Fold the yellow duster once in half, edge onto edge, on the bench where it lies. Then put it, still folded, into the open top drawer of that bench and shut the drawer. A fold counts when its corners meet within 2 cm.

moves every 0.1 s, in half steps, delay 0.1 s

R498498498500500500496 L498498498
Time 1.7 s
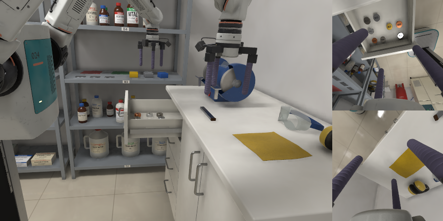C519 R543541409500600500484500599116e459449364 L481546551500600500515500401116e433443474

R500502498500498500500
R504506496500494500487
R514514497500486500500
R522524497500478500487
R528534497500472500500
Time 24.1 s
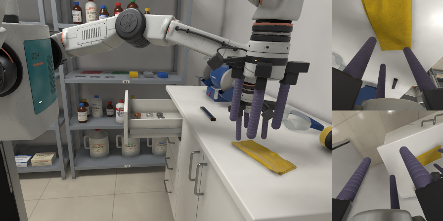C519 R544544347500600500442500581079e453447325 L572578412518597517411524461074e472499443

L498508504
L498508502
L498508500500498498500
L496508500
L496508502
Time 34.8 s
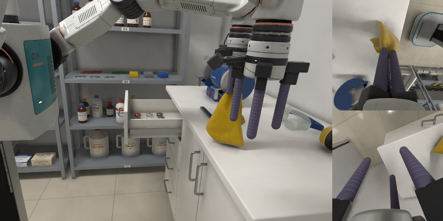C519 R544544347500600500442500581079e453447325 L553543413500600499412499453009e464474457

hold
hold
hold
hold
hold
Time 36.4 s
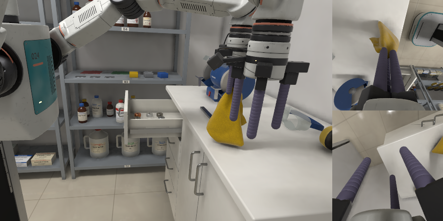C519 R545544348500600501441500581079e453447325 L552543413500600499411499454009e464474457

R499498530516478497493 L488476507500510500500
R498500536518472497500 L488472507500512500500e500500510
R500500538520470497500 L488472509500514500500e501500512
R502498540522472497500 L485476511500518500500
R500500542522472495495 L483480511500520500500
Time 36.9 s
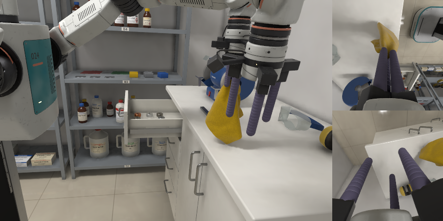C519 R545544356501599516425490565072e454451316 L550537414500600499407500463009e462471460

R498500542522470495500 L483486511500524500500
R500498542522470497500 L481490511500528500500
R500500542522470497500 L481494513500530500500
R500500542522470495495 L481498513500530502500
R500500542522470495500 L481496513500530502500
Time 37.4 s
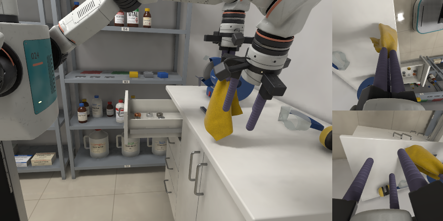C519 R546545367497593536409482538067e460460307 L547534417500600500401500487009e460467466

R500500542522470497500 L479496513500532500500
R500500542522472497500 L479496513500530500500
R500500544522472495495 L481494511500530500500
R500500542522470495500 L481494513500530500500
R500500542522470497500 L481496511500530500500
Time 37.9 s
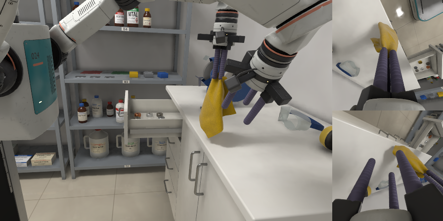C519 R547545378488584552402481507057e467470303 L542533420499600500401499516009e458465472

R500500542522470497500 L481498513500530500500e503510526
R500500542522470497495 L481496513500532500500
R498500544522472497500 L481496513500532502500
R498500544522472495500 L481496511500530502500
R500500544522470495500 L483496511500526500500
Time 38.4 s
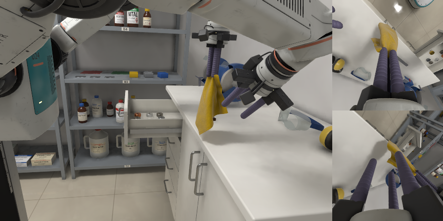C519 R548546390473573563404486475052e477482307 L538533423499600500411499545009e457465480

R500500548522470497497 L486496509500522500500
R500502550520474497500 L490496508500514500500
R500502548518478497500 L492498506500508500500
R498498538514482497500
R497498524508490498500
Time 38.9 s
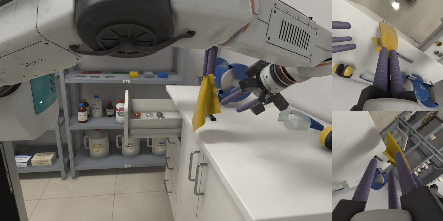C519 R549547402458561567414497449049e487493317 L535532425499600500420499560009e456465484

R497498512504496500500
hold
hold
hold
hold
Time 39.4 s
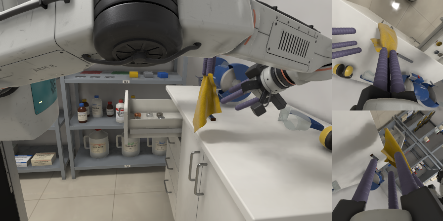C519 R549547405455558568417500444049e489495321 L535532425499600500420499560009e456465484

hold
hold
hold
hold
hold
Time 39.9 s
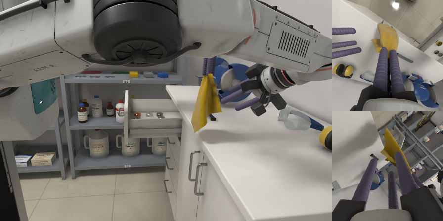C519 R549547405455558568417500444049e489495321 L535532425499600500420499560009e456465484

hold
hold
hold
hold
hold
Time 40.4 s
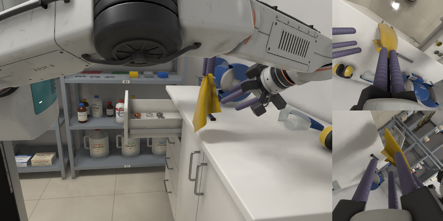C519 R549547405455558568417500444049e489495321 L535532425499600500420499560009e456465484

hold
hold
hold
hold
hold
